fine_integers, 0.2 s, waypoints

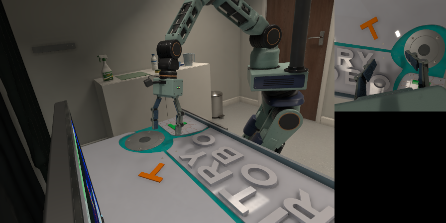R 413 493 88, 9 22 -97, 92 -38 0, 100. Camera 176 1119 398, 32 -88 -34, -95 -30 -12
41329,49294,8799,-24885,-16618,-2997,9960

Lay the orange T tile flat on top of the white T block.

41151,54797,8699,-23942,-17550,-3197,9959
